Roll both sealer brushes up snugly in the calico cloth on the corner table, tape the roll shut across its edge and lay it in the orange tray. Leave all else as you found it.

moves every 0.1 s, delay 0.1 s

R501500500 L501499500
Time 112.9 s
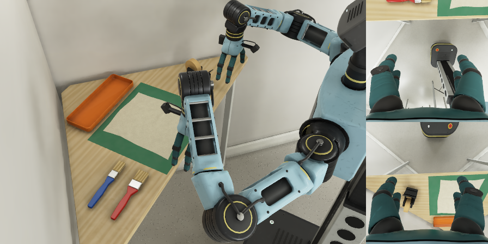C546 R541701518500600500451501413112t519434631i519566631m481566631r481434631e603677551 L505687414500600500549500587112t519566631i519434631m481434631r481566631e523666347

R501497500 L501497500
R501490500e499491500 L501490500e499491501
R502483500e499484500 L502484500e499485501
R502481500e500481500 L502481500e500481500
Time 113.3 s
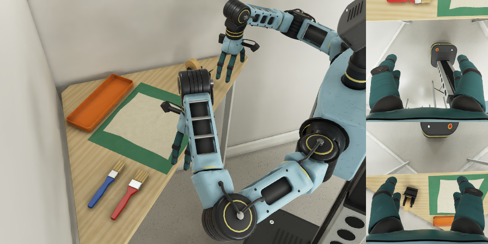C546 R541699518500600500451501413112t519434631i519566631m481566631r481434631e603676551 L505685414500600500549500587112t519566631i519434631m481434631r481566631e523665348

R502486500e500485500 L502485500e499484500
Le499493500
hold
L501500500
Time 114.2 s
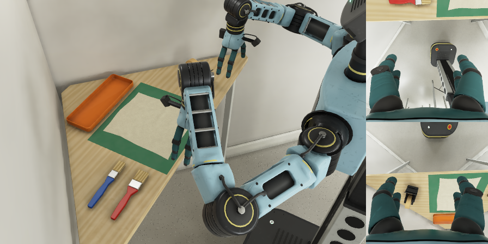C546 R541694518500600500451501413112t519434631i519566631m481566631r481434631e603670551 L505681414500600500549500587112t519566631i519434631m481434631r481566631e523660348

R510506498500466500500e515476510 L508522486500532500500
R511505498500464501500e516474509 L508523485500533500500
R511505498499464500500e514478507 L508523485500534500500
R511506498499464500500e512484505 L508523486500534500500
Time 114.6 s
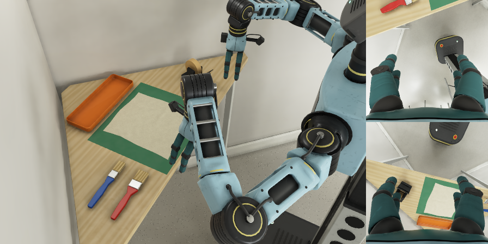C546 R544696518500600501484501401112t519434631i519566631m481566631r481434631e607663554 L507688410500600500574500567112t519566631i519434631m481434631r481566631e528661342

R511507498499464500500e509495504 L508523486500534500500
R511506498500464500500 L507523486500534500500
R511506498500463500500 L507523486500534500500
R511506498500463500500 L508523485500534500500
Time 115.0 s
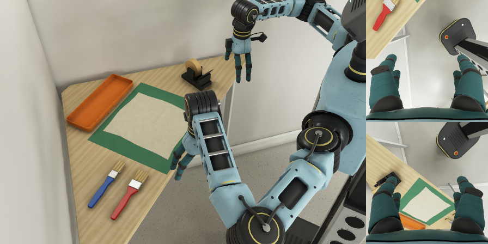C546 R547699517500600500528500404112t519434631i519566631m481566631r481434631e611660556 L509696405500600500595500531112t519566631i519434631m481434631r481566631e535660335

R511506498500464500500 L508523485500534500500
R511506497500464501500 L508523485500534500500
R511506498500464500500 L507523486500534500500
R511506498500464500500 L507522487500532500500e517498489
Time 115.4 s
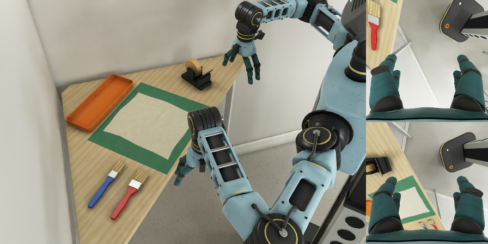C546 R551701516500600500567500426112t519434631i519566631m481566631r481434631e614662557 L512705399500600500599500490112t519566631i519434631m481434631r481566631e542658330

R511506498500464500500 L505514491500522500500
R511506498500464500500 L504507495
R510506498500464500500 L502501499
R510506498500464500500e507500502
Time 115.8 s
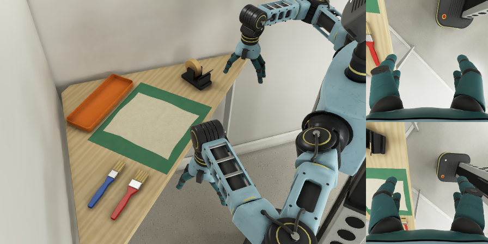C546 R555703515500600500595500467112t519434631i519566631m481566631r481434631e617664558 L513711396500600500592500461112t519566631i519434631m481434631r481566631e547657327

R511506498500464500500
R511506498500463500500
R511507497500463500500
R511507497500464500500
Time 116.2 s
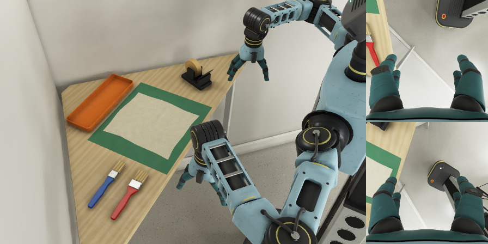C546 R558706515500600500600500506112t519434631i519566631m481566631r481434631e619664558 L513711396500600500592500461112t519566631i519434631m481434631r481566631e547657327

R511506498500464500500
R511506498500464500500
R511506498500464500500
R511506498500464500500
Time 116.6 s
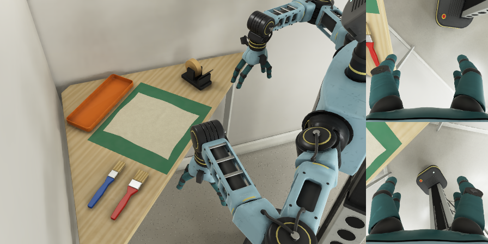C546 R561708514500600500584500554112t519434631i519566631m481566631r481434631e622665559 L513711396500600500592500461112t519566631i519434631m481434631r481566631e547657328

R511506498500464501500
R510506498500465501500
R507504499500476500500
hold
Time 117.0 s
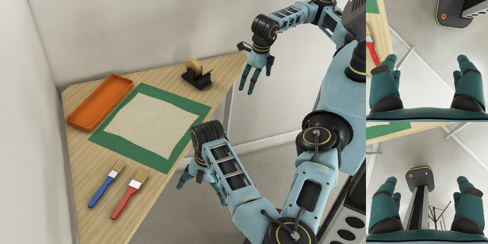C546 R564710513499600500558500582112t519434631i519566631m481566631r481434631e625666559 L513711396500600500592500461112t519566631i519434631m481434631r481566631e547657327

hold
hold
hold
hold
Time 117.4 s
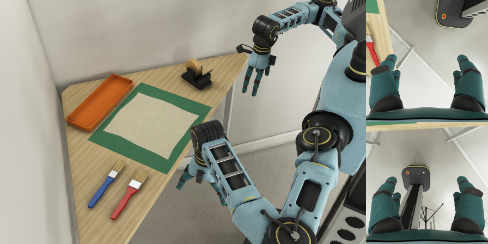C546 R565711513500600500549500587112t519434631i519566631m481566631r481434631e625666559 L513711396500600500592500461112t519566631i519434631m481434631r481566631e547657328

hold
R502499499 L502499499
R503499499
L502499500
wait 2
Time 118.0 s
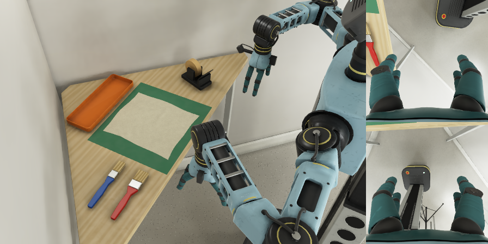C546 R565711513500600500549500587112t519434631i519566631m481566631r481434631e625666559 L514711396500600500592500461112t519566631i519434631m481434631r481566631e547657327

hold
hold
R501500500 B505501500
B515504500
B526506500
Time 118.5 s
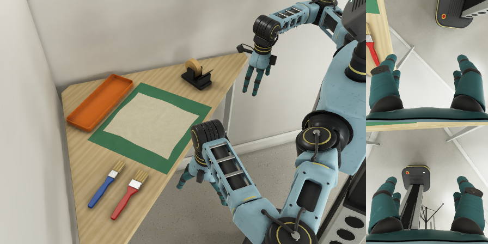C546 R564710513499600501549500587112t519434631i519566631m481566631r481434631e623666560 L512710396500600500592500461112t519566631i519434631m481434631r481566631e544657328

L496501501500500500500 B535508499
B543510499
B550512499
B554513499
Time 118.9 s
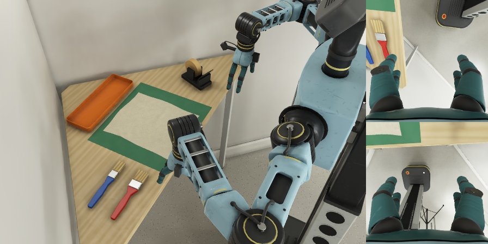C546 R549711518500600500549500587112t519434631i519566631m481566631r481434631e611666564 L496711401500600500592500461112t519566631i519434631m481434631r481566631e533657332

B556514499
B556514499
L502500499 B553513499
B549511500
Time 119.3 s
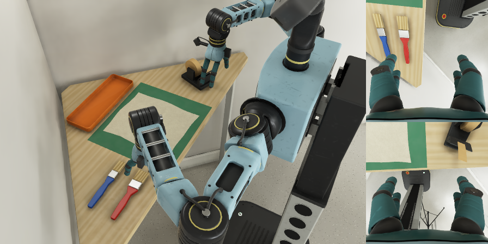C546 R525711525500600500550500587112t519434631i519566631m481566631r481434631e588666570 L472711408500600500592500460112t519566631i519434631m481434631r481566631e509657338

B542510500
B534508499
B524506499
B514503500
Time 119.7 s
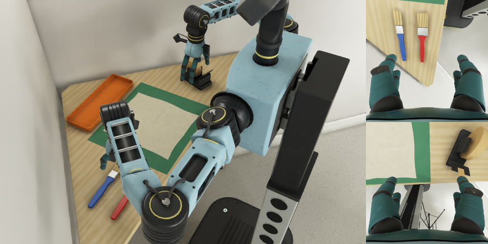C546 R508711530500600500550500587112t519434631i519566631m481566631r481434631e570666575 L455711413500600500592500460112t519566631i519434631m481434631r481566631e491657343

hold
hold
hold
hold
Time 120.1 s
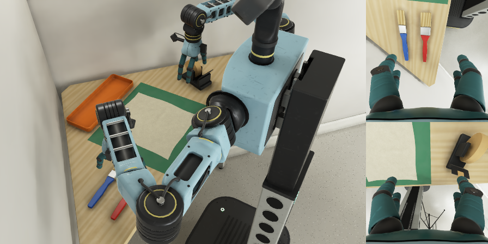C546 R507711530500600501550500587112t519434631i519566631m481566631r481434631e567666576 L454710413500600500592500460112t519566631i519434631m481434631r481566631e488656344

hold
hold
hold
hold
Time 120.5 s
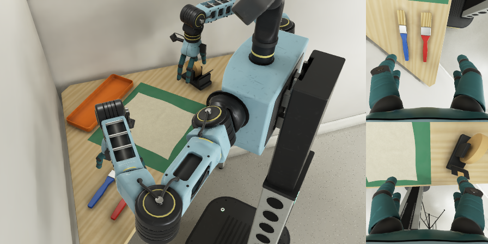C546 R506711530500600500550500587112t519434631i519566631m481566631r481434631e567666576 L454711414500600500592500460112t519566631i519434631m481434631r481566631e487657345

L500518499t500495500i500505500m500505500r500495500
L497538499500501500500t500488500i500512500m500512500r500488500
L495553499500502500500t500488500i500512500m500512500r500488500
L495556499t500489500i500511500m500511500r500489500
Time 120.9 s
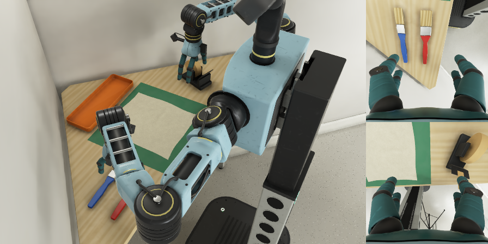C546 R507711530500600500550500587112t519434631i519566631m481566631r481434631e567666576 L453721413500600500591500459096t519556631i519443631m481443631r481557631e486657345

L496555499500502501500t500489500i500511500m500511500r500489500
L497552499t500489500i500511500m500511500r500489500
L498536499t500489500i500511500m500511500r500489500
L500518499t500489500i500511500m500511500r500489500
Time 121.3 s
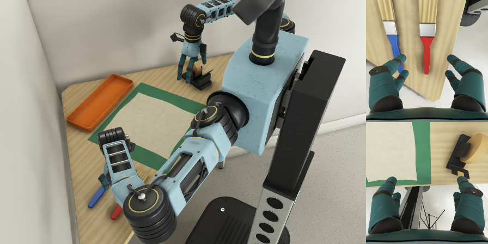C546 R506711530500600500550500587112t519434631i519566631m481566631r481434631e567666576 L451739413500600499591500458071t519543631i519455631m481455631r481545631e482661348

Lt500490500i500511500m500511500r500489500
Lt500496500i500504500m500504500r500496500
Lt500497500i500505500m500505500r500495500
L501501500t500497499i500503499m500503499r500497499
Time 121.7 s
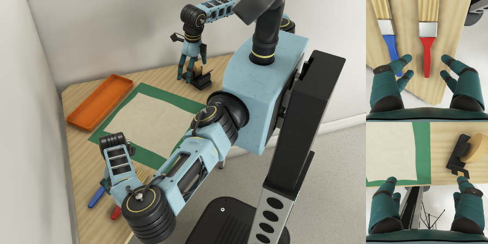C546 R507711530500600500550500587112t519434631i519566631m481566631r481434631e567666576 L451741413500600500591500458055t519535631i519463631m481463631r481537631e482661348

L501507500t500497500i500505500m500505500r500495500
L501514500t500497499i500504499m500504499r500496499
L502519500t500493499i500511498m500511498r500489498
L502520500t500499500i500502500m500502500r500499500
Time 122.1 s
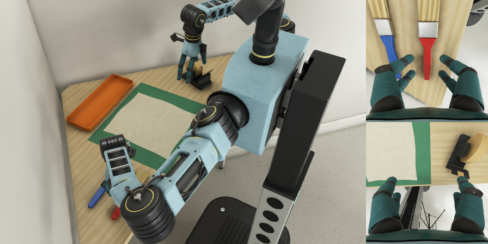C546 R506711530500600500550500587112t519434631i519566631m481566631r481434631e567666576 L451744413500600500591500458047t519531631i519468631m481468631r481532631e482662348

L502520500t500496499i500507499m500507499r500493499
L502520500t500501501i500499501m500499501r500501501
L501514500t500495499i500507499m500507499r500493499
Lt500500501i500499501m500499501r500501501
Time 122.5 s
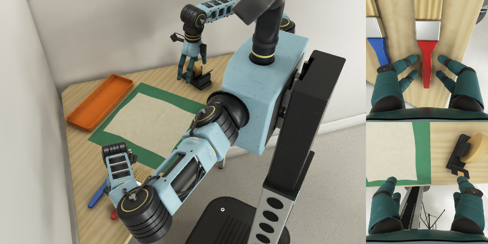C546 R506711530500600500550500587112t519434631i519566631m481566631r481434631e567666576 L451751413500600499591500458039t519528631i519473630m481473630r481527630e480664349

hold
Lt500496501i500504501m500504501r500496501
Lt500489500i500511500m500511500r500489500
Lt500488500i500512500m500512500r500488500
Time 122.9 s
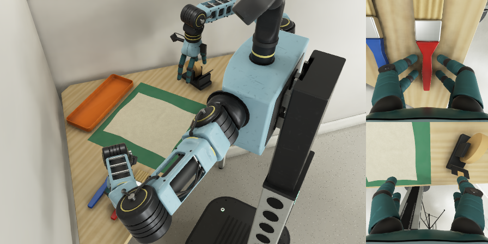C546 R507711530500600500550500587112t519434631i519566631m481566631r481434631e567666576 L451752413500600500591500458030t519523631i519477631m481477631r481523631e479665350

hold
Lt500495499i500508498m500508498r500492498
Lt500492496i500514494m500514494r500486494
L501499500t500488494i500519491m500519491r500481491
L503490502t500489495
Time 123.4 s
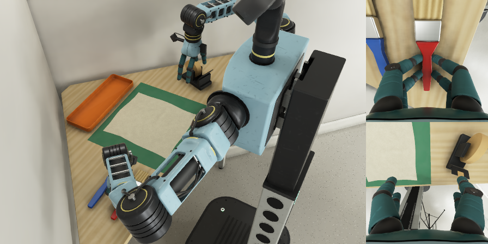C546 R506711530500600500550500587112t519434631i519566631m481566631r481434631e567666576 L451752413500600500591500458015t519516630i519485631m481484631r481516631e479665350

L505479506
L506472508
L507472509
L504480506
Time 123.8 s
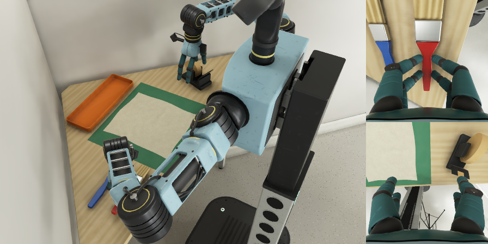C546 R506711530500600500550500587112t519434631i519566631m481566631r481434631e567666576 L453745415499600500591501458014t519516630i519485630m481485631r481515630e480663349

L503490503
hold
hold
hold
L505499517501484500500
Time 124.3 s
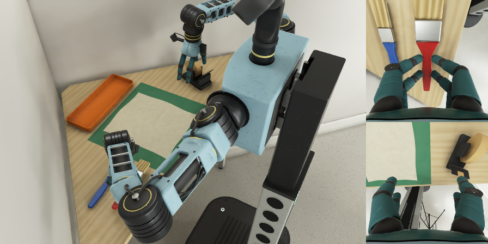C546 R506711530500600500550500587112t519434631i519566631m481566631r481434631e567666576 L453742416499600500591500458014t519516630i519485630m481485631r481515630e480662349

L508500534501468500500
L510500547500456500500
L511500550500453500500e467525533
L512500550501452500500
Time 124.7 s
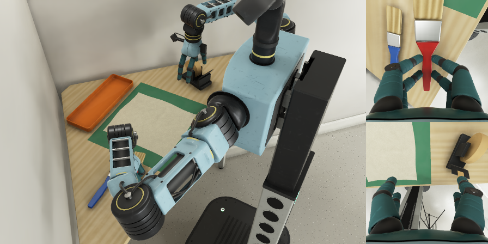C546 R507711530500600501550500587112t519434631i519566631m481566631r481434631e567666576 L455742425500600500599500487014t519516630i519485630m481485631r481515630e474668354

L512500549501452500500
L512500549501452500500
L512499549501452500500
L512500549501452501500
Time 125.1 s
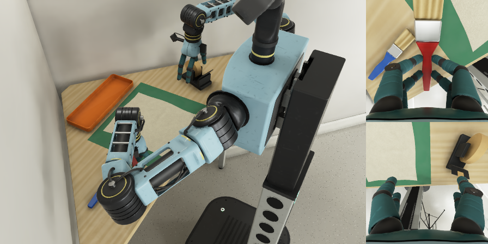C546 R506711530500600501550500587112t519434631i519566631m481566631r481434631e567666576 L459742443500600500590500544014t519516630i519485630m481485631r481515630e464676368

L512500549500451501500
L512500549500451500500
L512500550501452500500
L512500550501452501500
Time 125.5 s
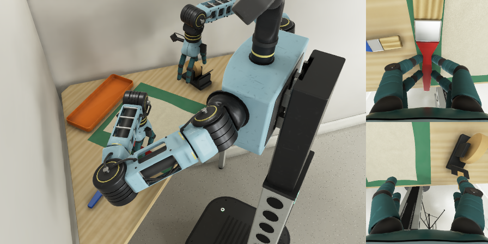C546 R506711530500600501550500587112t519434631i519566631m481566631r481434631e567666576 L462742460500600499550501587014t519516630i519485630m481485631r481515630e458685385

L512500549501452501500
L512500549501452501500
L512500549501452500500
L512500549501452501500
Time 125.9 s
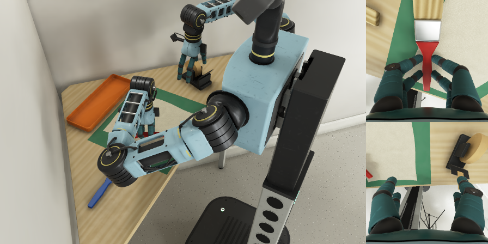C546 R507711530500600500550500587112t519434631i519566631m481566631r481434631e567666576 L467743481500600499486501599014t519516630i519485630m481485631r481515630e458693407

L512500549501452501500
L511500549501452501500
L511501547501454501500
L509507538501462501500
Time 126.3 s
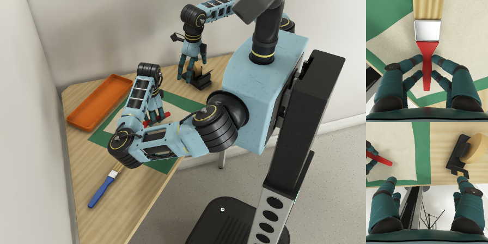C546 R507711531500600500550500587112t519434631i519566631m481566631r481434631e567666576 L470743496500600499439501579014t519516630i519485630m481485631r481515630e461696421

L506515527501473501500
L503522514501485501500
L501524504t500493498i500513495m500514495r500487495
L500518499t500498499i500505498m500505498r500495498
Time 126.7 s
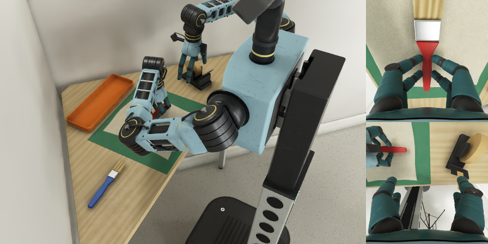C546 R507711531500600500550500587112t519434631i519566631m481566631r481434631e567666576 L473747508500600499414501551014t519516630i519485630m481485631r481515630e467698432

Lt500501500i500499500m500499500r500501500
L500502499501500500500t500503500i500497500m500497500r500503500
Lt500505500i500495500m500495500r500505500
Lt500512500i500487500m500487500r500513500
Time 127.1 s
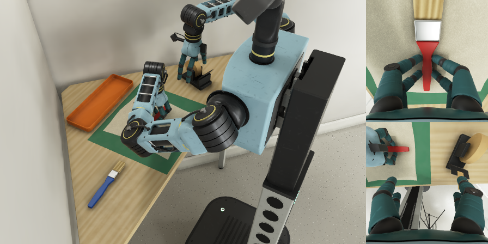C546 R507711531500600500550500587112t519434631i519566631m481566631r481434631e567666576 L473752508500600500413500550019t519518630i519483631m481482631r481518631e468699432

Lt500510500i500489500m500489500r500511500
hold
Lt500502501i500497500r500503500
hold
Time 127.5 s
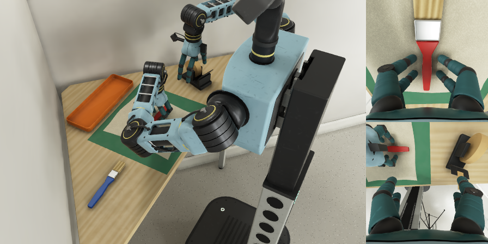C546 R507711531500600500550500587112t519434631i519566631m481566631r481434631e567666576 L473752508500600500413500550040t519528630i519472631m481472631r481528631e468699432

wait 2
L500497498
L499482496
L496466490t500501500i500499500
L489465475500499500500
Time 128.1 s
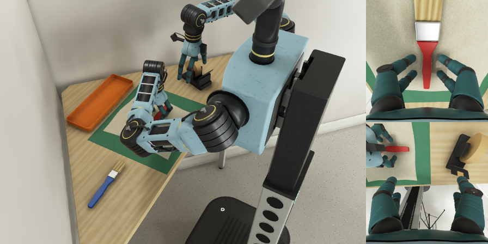C546 R507711531500600500550500587112t519434631i519566631m481566631r481434631e567666576 L472749507500600500413500550041t519529631i519471631m481471631r481529631e467699431

L481475458m500499500r500501500
L474488446500498500500i500499500
L472496440t500501500i500499500
L471499439499498499500m500499500r500501500
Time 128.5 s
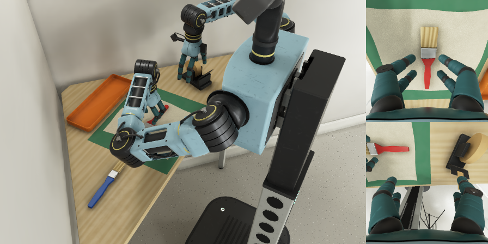C546 R507711531500600500550500587112t519434631i519566631m481566631r481434631e567666576 L465740494499600501412499548043t519530631i519471631m481470631r481530631e461696420

L472500439t500501500i500498500m500499500r500502500
L472500440
L472500440499499500500t500501500m500499500
L471500439499498500500m500499500
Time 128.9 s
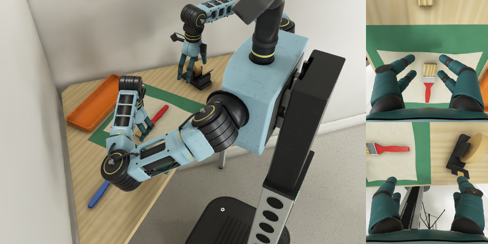C546 R507711531500600500550500587112t519434631i519566631m481566631r481434631e567666576 L454740470500600501412500547045t519531631i519469631m481470631r481531631e459693394

L471499439t500501500i500499500m500498500r500501500
L472500439499498500500t500501500
L472499440t500501500i500499500r500501500
L472499441500498500500t500501500
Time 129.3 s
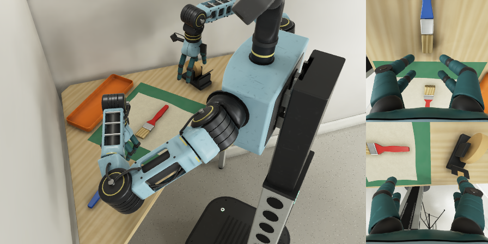C546 R506711530500600500550500587112t519434631i519566631m481566631r481434631e567666576 L445741451500600500411500545047t519532631i519469631m481468631r481532631e462688379

L472499441t500501500i500498500m500499500r500501500
L472499441499498500500t500501500
L474499444
L482499461
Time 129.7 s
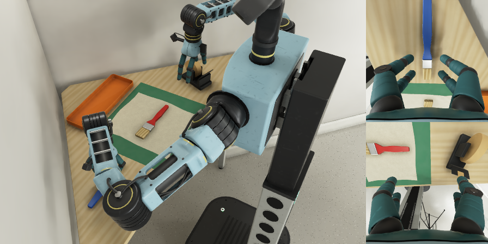C546 R506711530500600500550500587112t519434631i519566631m481566631r481434631e567666576 L434740428500600500410500543049t519533631i519467631m481468631r481532631e469677361

L491499480
hold
L501500500
hold
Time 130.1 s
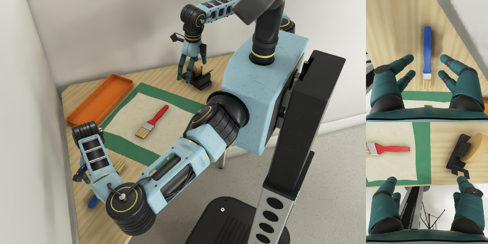C546 R506711530500600500550500587112t519434631i519566631m481566631r481434631e567666576 L431740423500600500410500543050t519533631i519467631m481467631r481532631e471674358

hold
hold
L501507500t500497500i500503500m500504500r500497500
L501514500t500494499i500509499m500509499r500491499
L501520500t500498500i500503500m500503500r500497500
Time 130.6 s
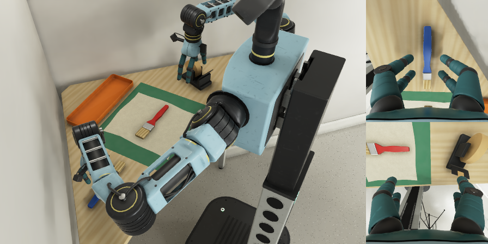C546 R506711530500600500550500587112t519434631i519566631m481566631r481434631e567666576 L431741423500600500410500543049t519532631i519467631m481468631r481532631e471675358

L501521500t500494499i500509499m500509499r500491499
L502521500t500498500i500502500m500502500r500498500
L502520500t500500501i500500501m500499501r500501501
L501514501t500502501
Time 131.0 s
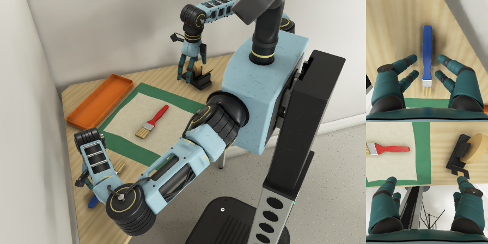C546 R506711530500600500550500587112t519434631i519566631m481566631r481434631e567666576 L431748423500600499410501543036t519526631i519475630m481476630r481524630e471677360

hold
hold
Lt500493500i500506500m500506500r500494500
Lt500487500i500512500m500513500r500488500
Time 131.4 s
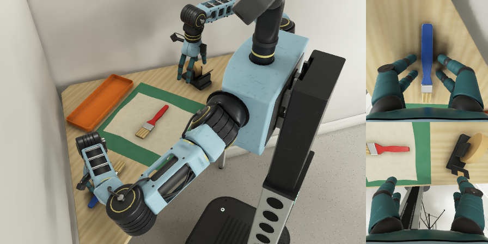C546 R506711530500600500550500587112t519434631i519566631m481566631r481434631e567666576 L431752423500600500410500543039t519528631i519472631m481473631r481527631e470679360

Lt500487500i500512500r500488500
Lt500494500i500506500m500506500r500494500
Lt500493498i500509497m500510497r500490497
Lt500489495i500516493m500516493r500484493
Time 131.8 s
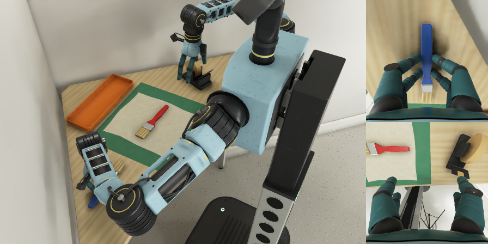C546 R507711530500600500550500587112t519434631i519566631m481566631r481434631e567666576 L431752423500600500410500543018t519517632i519482631m481483632r481517632e470679360

L502498500t500487494i500520491m500520491r500480491
L503489503
L505479506
L506472508
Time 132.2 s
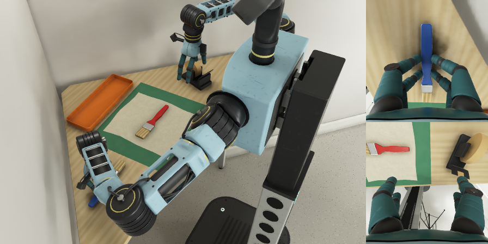C546 R506711530500600500550500587112t519434631i519566631m481566631r481434631e567666576 L432749424500600500410500543014t519515630i519484631m481484631r481515630e470678360

L506472508
L505480506
hold
hold
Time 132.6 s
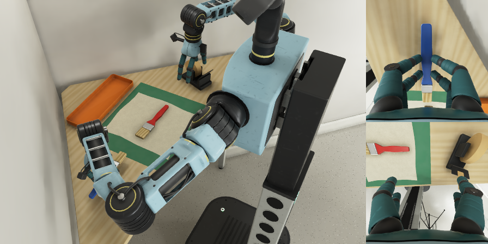C546 R507711530500600500550500587112t519434631i519566631m481566631r481434631e567666576 L433742426500600500410500543014t519515630i519484631m481484631r481515630e470676360

hold
hold
R502503499t500502501i500497501m500497501r500503501 L508499514500515500500
R502506498t500508503i500488504m500488504r500512504 L514499528500531500500
R503508498t500503501i500495502m500495502r500505502 L519498538500543500500
